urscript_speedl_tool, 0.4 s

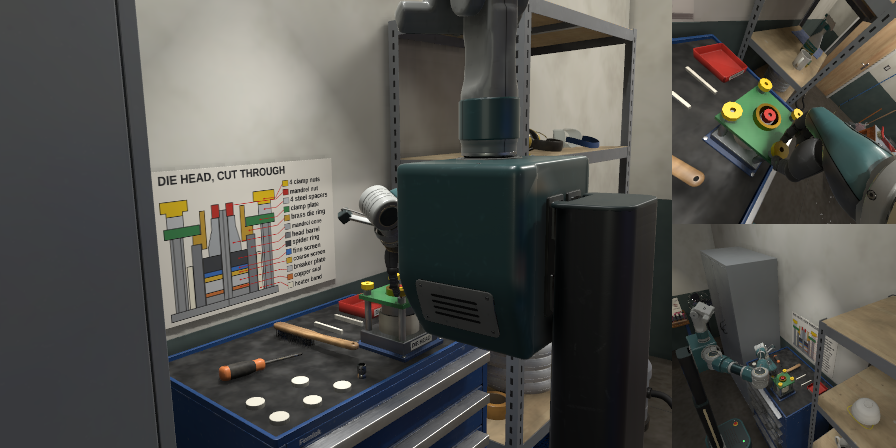R 131 337 1151, 0 100 2, 58 -2 81, 11, tips 16 29 124, 15 65 125, 7 45 63, -10 43 56, -22 42 51. Base. Camera 496, -1 16 99, 100 4 0

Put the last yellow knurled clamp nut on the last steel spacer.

speedl(in_tool([0.000, -0.001, -0.001, -0.01, -0.02, 0.88]), a=5)
rq_move(225)
set_thumb([-0.004, -0.055, 0.018])
set_index([-0.008, 0.055, 0.019])
set_middle([0.000, 0.000, 0.000])
set_ring([0.000, 0.000, 0.000])
set_little([0.000, 0.000, 0.000])
set_base([0.000, 0.000, 0.000])
